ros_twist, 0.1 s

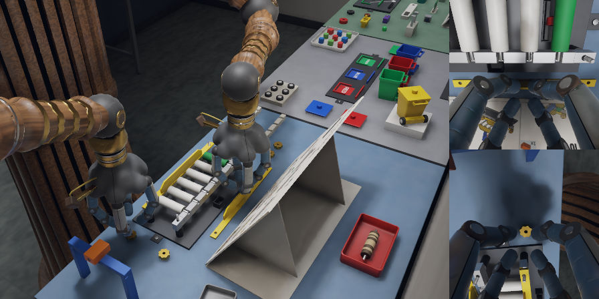R 346 -208 69, 0 0 -100, -64 77 0, 37, tips 0 -29 179, 28 0 179, 0 28 179, -28 0 179. L 498 34 63, 0 0 -100, -71 70 0, 24, tips 0 22 179, 22 0 179, 0 -21 179, -22 0 179. Base. Camera 917 -655 827, -43 64 -63, 84 54 -3

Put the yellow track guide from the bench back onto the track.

right_twist: {linear: {x: -0.004, y: -0.002, z: -0.045}, angular: {x: 0.01, y: 0.00, z: 0.26}}
right_gripper: {position: 0.037}
right_thumb: {thumb_x: 0.000, thumb_y: 0.000, thumb_z: 0.000}
right_index: {index_x: 0.000, index_y: 0.000, index_z: 0.000}
right_middle: {middle_x: 0.000, middle_y: 0.000, middle_z: 0.000}
right_ring: {ring_x: 0.000, ring_y: 0.000, ring_z: 0.000}
left_twist: {linear: {x: 0.000, y: 0.000, z: 0.000}, angular: {x: 0.00, y: 0.00, z: 0.00}}
left_gripper: {position: 0.023}
left_thumb: {thumb_x: 0.000, thumb_y: 0.000, thumb_z: 0.000}
left_index: {index_x: 0.000, index_y: 0.000, index_z: 0.000}
left_middle: {middle_x: 0.000, middle_y: 0.000, middle_z: 0.000}
left_ring: {ring_x: 0.000, ring_y: 0.000, ring_z: 0.000}
cmd_vel: {linear: {x: 0.000, y: 0.000}, angular: {z: 0.00}}
